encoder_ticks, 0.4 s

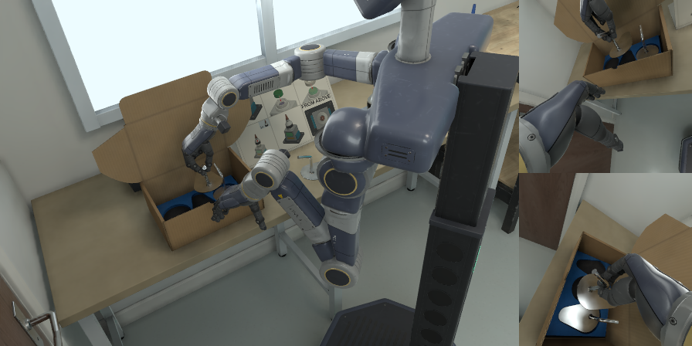R joints 2 84 -83 64 72 -63 19, 560 116 1019, -6 -6 -100, 70 71 -9, 0, tips 15 38 124, 24 52 125, 6 53 125, -11 43 56, -22 42 51. L joints 6 7 4 139 6 -109 -6, 360 224 997, 0 0 -100, -100 0 0, 96, tips 15 12 123, 21 -106 124, 4 -106 125, -13 -107 122, -28 -104 102. Torso joints 626. Base. Camera -180 876 1807, 46 -64 -62, -85 -51 -11
2066,3008,1100,2779,2870,1334,2262,0,15,38,124,24,52,125,6,53,125,-11,43,56,-22,42,51,2112,2122,2096,3633,2114,807,1976,96,15,12,123,21,-106,124,4,-106,125,-13,-107,122,-28,-104,102,626,0,0,2048

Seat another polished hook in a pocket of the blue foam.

2027,2932,1073,2690,2865,1429,2166,0,14,48,121,23,49,124,6,46,120,-11,43,55,-21,41,51,2113,2118,2097,3633,2115,811,1976,96,15,12,123,21,-106,124,4,-106,125,-13,-107,122,-28,-104,102,627,0,0,2048
